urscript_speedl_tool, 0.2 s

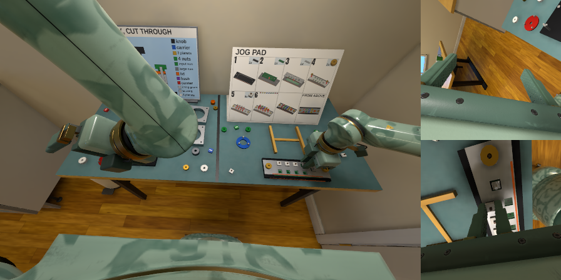R 352 507 241, -2 100 0, -7 0 -100, 14. L -232 265 145, -85 53 7, 53 83 17, 110. Base. Camera 1312, 0 83 56, 100 0 0

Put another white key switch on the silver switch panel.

speedl(in_tool([0.013, 0.001, -0.041, 0.00, 0.00, 0.00]), a=5) # right
rq_move(254) # right
speedl(in_tool([0.000, 0.000, 0.000, 0.00, 0.00, 0.00]), a=5) # left
rq_move(0) # left
set_base([0.000, 0.000, 0.00])
